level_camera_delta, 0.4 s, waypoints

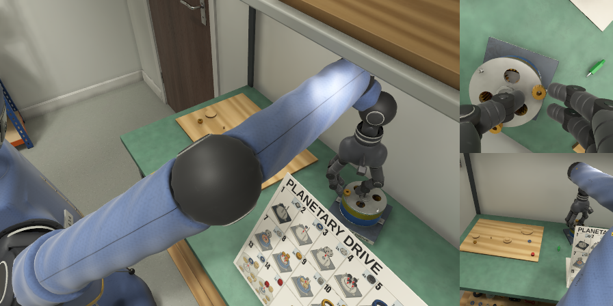R 310 728 591, 0 100 0, -93 0 37, 28, tips 0 -26 177, 15 24 178, -15 25 178. Base. Camera 844, -1 71 71, 100 2 0

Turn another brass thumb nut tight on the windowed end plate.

R495500502500407500499i500500500m500500500 B500500500
